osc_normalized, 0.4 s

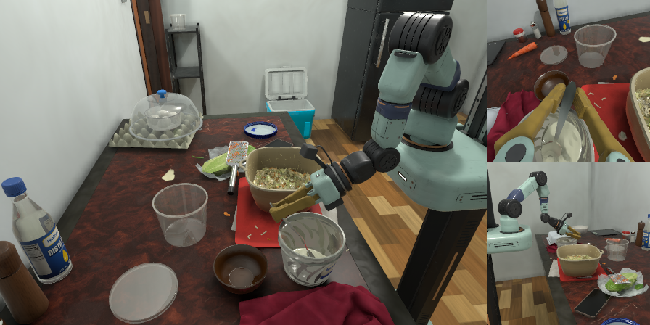R 421 116 880, 84 0 -54, -22 -91 -35, 13. Camera 534 583 1281, -8 -85 -51, -100 10 -1

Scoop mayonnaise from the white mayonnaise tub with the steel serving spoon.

[0.163, 0.043, 0.123, -0.340, 0.099, 0.001, 1.00]
